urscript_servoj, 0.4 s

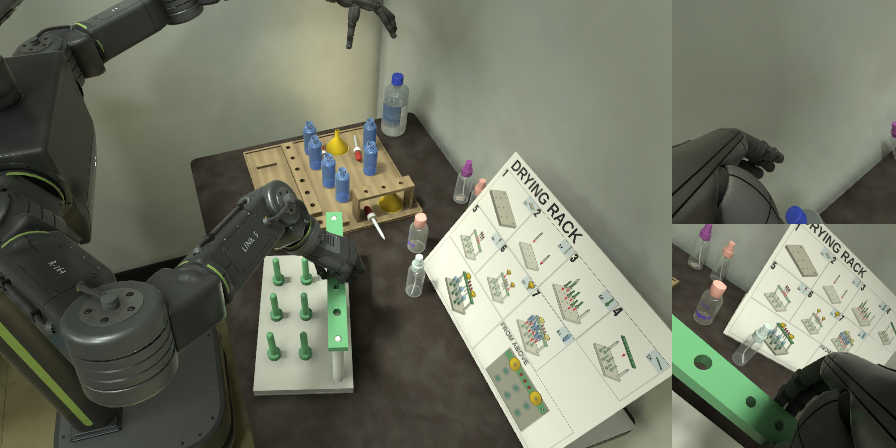R joints 120 59 -128 123 58 -64 87, 506 -245 153, 0 2 -100, 97 -23 -1, 25, tips 12 20 105, 19 57 105, 5 57 105, -9 36 47, -18 35 43. L joints 94 43 -78 63 87 -55 19, 712 259 281, 14 -28 -95, -98 8 -17, 81, tips 13 10 103, 18 -89 104, 3 -90 105, -11 -90 102, -24 -88 86. Torso joints 638. Base. Camera 383 -762 875, 15 65 -75, 97 -24 -1
servoj([2.0931, 1.0215, -2.2257, 2.1428, 1.0179, -1.1212, 1.5121]) # right
rq_move(177) # right
set_thumb([0.012, 0.020, 0.105]) # right
set_index([0.019, 0.057, 0.105]) # right
set_middle([0.005, 0.057, 0.105]) # right
set_ring([-0.009, 0.036, 0.047]) # right
set_little([-0.018, 0.035, 0.043]) # right
servoj([1.6386, 0.7419, -1.3694, 1.0948, 1.5134, -0.9592, 0.3357]) # left
rq_move(0) # left
set_thumb([0.013, 0.010, 0.103]) # left
set_index([0.018, -0.089, 0.104]) # left
set_middle([0.003, -0.090, 0.105]) # left
set_ring([-0.011, -0.090, 0.102]) # left
set_little([-0.024, -0.088, 0.086]) # left
set_torso([0.638])
set_base([0.000, 0.000, 0.0000])

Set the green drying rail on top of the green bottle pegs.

servoj([2.0232, 1.0392, -2.1694, 2.1416, 0.9844, -1.1397, 1.5062]) # right
rq_move(224) # right
set_thumb([0.013, 0.042, 0.098]) # right
set_index([0.019, 0.046, 0.102]) # right
set_middle([0.004, 0.047, 0.101]) # right
set_ring([-0.009, 0.035, 0.047]) # right
set_little([-0.018, 0.036, 0.043]) # right
servoj([1.6367, 0.7429, -1.3697, 1.0963, 1.5129, -0.9573, 0.3363]) # left
set_torso([0.639])
